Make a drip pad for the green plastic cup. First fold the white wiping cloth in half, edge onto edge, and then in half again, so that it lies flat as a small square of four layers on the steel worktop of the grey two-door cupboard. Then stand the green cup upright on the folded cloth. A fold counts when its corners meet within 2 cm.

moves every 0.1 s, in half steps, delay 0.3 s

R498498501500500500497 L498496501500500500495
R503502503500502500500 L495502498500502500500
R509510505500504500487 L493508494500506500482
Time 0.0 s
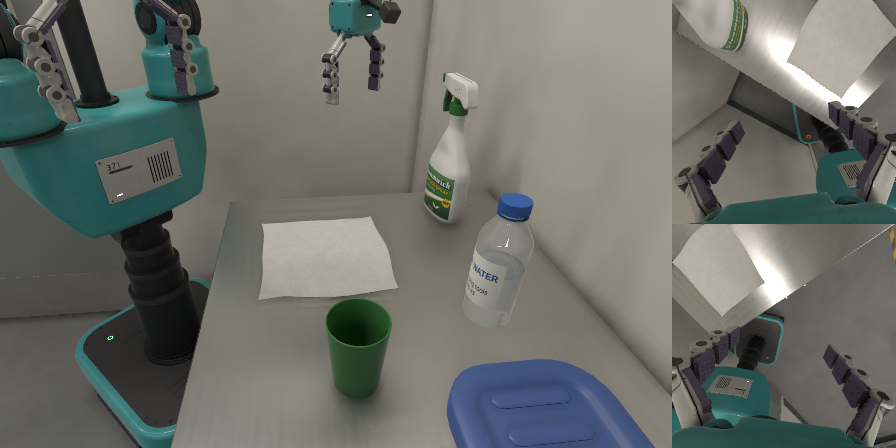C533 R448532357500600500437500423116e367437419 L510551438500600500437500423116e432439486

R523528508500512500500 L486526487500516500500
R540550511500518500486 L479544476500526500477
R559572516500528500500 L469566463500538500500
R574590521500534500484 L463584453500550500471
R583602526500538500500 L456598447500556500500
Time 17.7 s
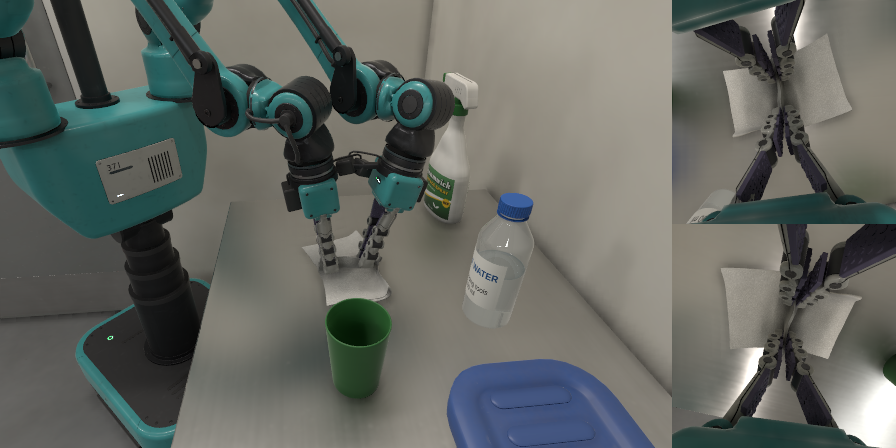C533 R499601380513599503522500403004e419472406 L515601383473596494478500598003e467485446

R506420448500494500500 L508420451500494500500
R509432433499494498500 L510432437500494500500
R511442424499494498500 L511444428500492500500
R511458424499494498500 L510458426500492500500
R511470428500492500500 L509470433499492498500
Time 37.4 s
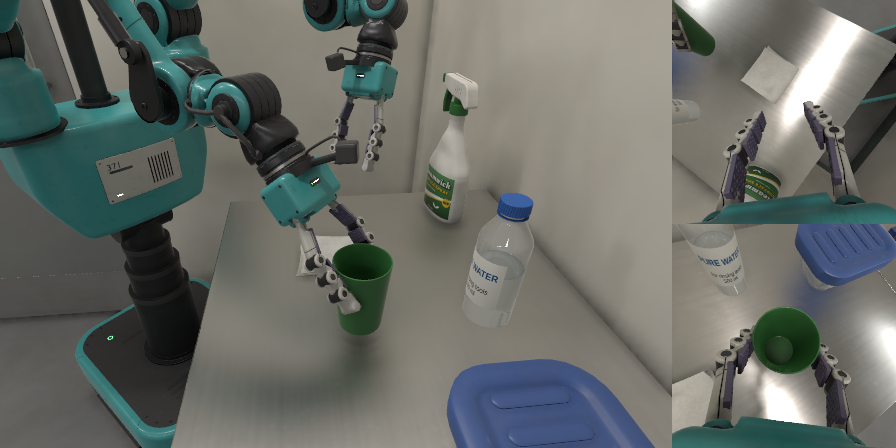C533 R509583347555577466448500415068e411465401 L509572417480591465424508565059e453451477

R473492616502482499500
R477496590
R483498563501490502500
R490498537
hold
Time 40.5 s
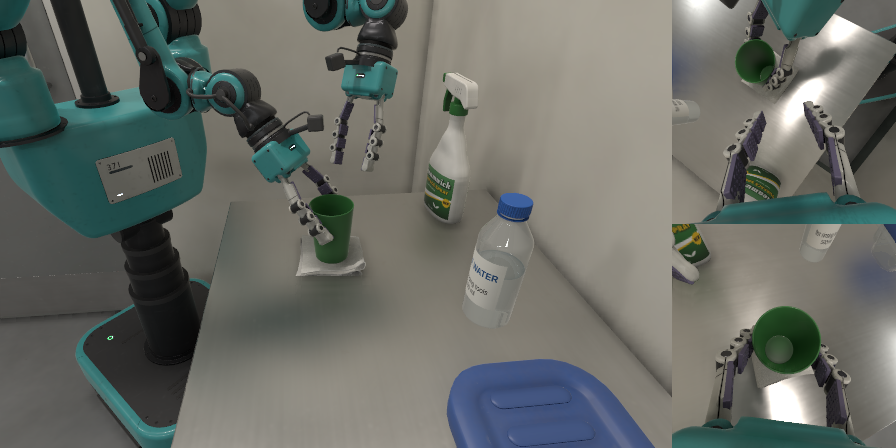C533 R500590391559577475461500408068e414462418 L509572417480591465424508565059e453451476

hold
hold
hold
hold
R498498501500500500528
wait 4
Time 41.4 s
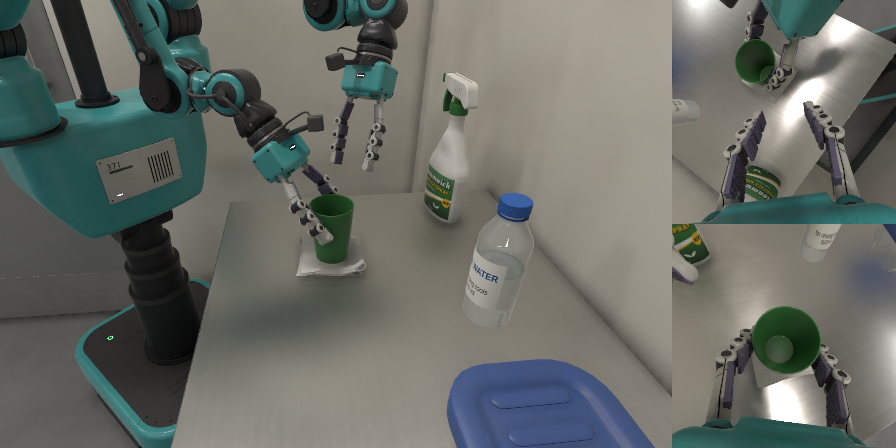C533 R500590391559577475461500408069e414462418 L509572417480591465424508565059e453451477

hold
R496494500
R490490502
R479476507499500498506
R462454514
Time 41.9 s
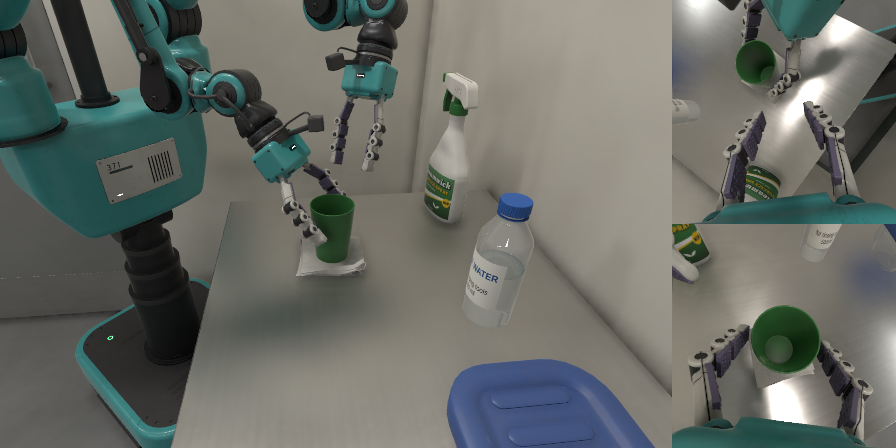C533 R500590391559577475461500408096e414462418 L509572417480591465424508565059e453451477

R447428523499500498508
R436404527
R431392527
R437392525
R448406520
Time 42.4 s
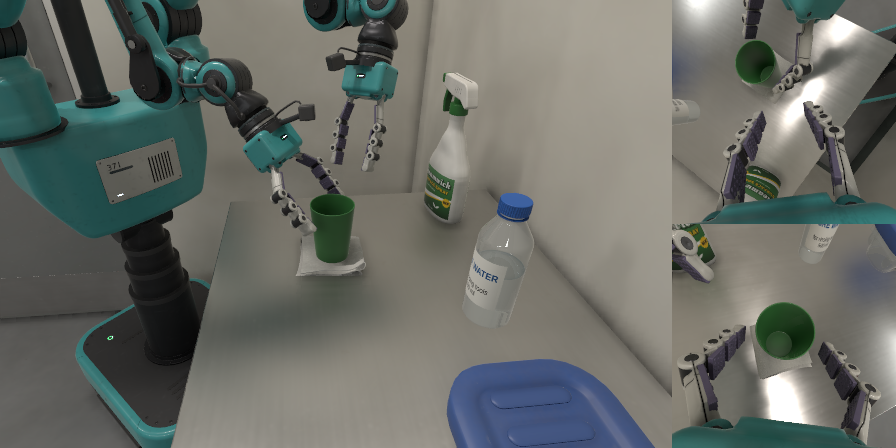C533 R496585393559577474461500408104e409457420 L509572417480591465424508565059e453451477

R461428516
R476452510
R487472505
hold
hold
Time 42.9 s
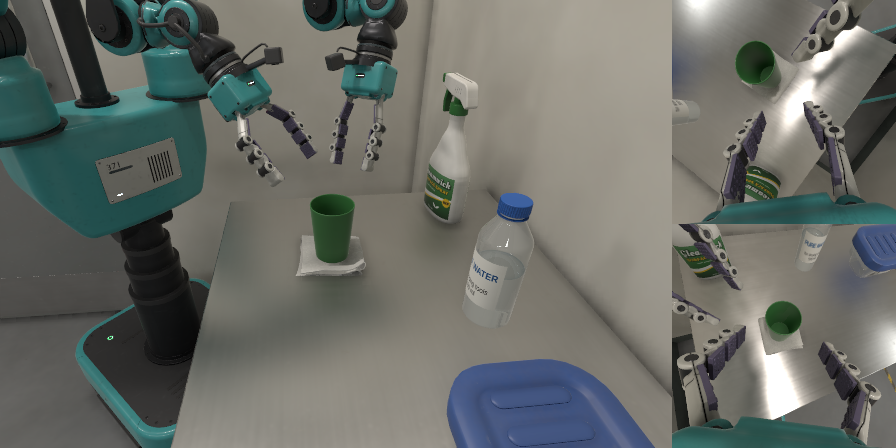C533 R485566398559577474461499408104e388442425 L509572417480591465424508565059e453451477

hold
hold
hold
hold
hold
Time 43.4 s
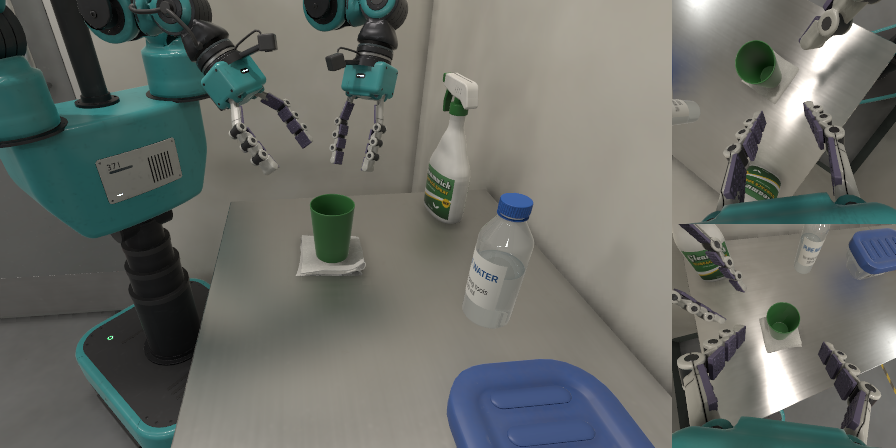C533 R483563398559576474461500408104e384441426 L509572417480591465424508565059e453451476

hold
hold
hold
hold
hold
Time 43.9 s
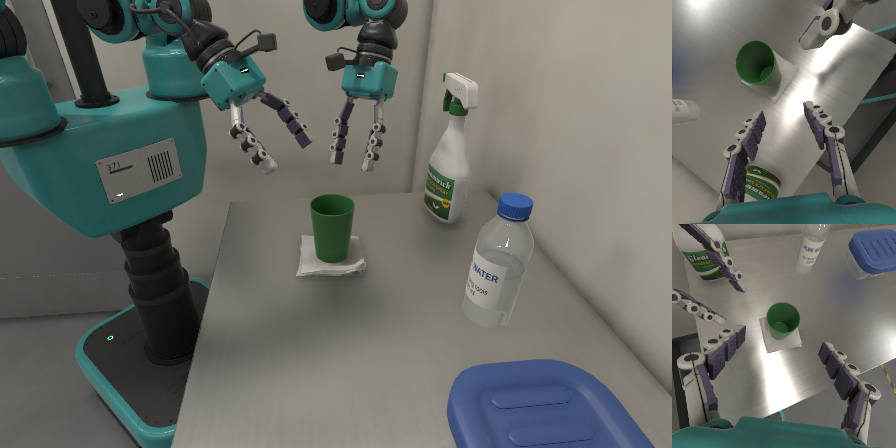C533 R483563398559576474461500408104e384441426 L509572417480591465424508565059e453451477

done
